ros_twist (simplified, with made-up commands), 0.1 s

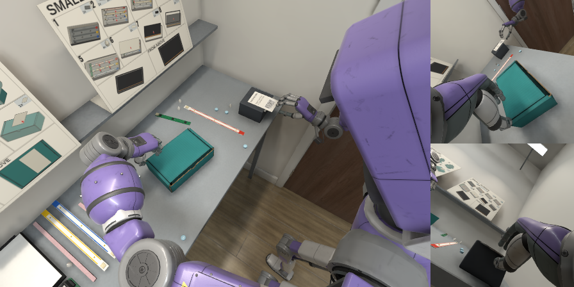R 421 -417 929, 88 9 -47, 47 4 88, 26, tips 15 27 124, 21 67 125, 4 67 125, -13 68 122. L 643 104 984, 20 -2 -98, 7 100 0, 39, tips 15 -20 125, 21 -74 125, 4 -74 126, -12 -75 121. Base. Camera 246 264 1620, 34 -44 -83, -79 -62 0

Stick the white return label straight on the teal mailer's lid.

right_twist: {linear: {x: 0.091, y: 0.001, z: 0.001}, angular: {x: 0.00, y: 0.00, z: 0.00}}
right_gripper: {position: 0.025}
right_thumb: {thumb_x: 0.000, thumb_y: 0.000, thumb_z: 0.000}
right_index: {index_x: 0.000, index_y: 0.000, index_z: 0.000}
right_middle: {middle_x: 0.000, middle_y: 0.000, middle_z: 0.000}
right_ring: {ring_x: 0.000, ring_y: 0.000, ring_z: 0.000}
left_twist: {linear: {x: 0.000, y: 0.000, z: 0.000}, angular: {x: 0.00, y: 0.00, z: 0.00}}
left_gripper: {position: 0.039}
left_thumb: {thumb_x: 0.000, thumb_y: 0.000, thumb_z: 0.000}
left_index: {index_x: 0.000, index_y: 0.000, index_z: 0.000}
left_middle: {middle_x: 0.000, middle_y: 0.000, middle_z: 0.000}
left_ring: {ring_x: 0.000, ring_y: 0.000, ring_z: 0.000}
cmd_vel: {linear: {x: 0.000, y: 0.000}, angular: {z: 0.00}}
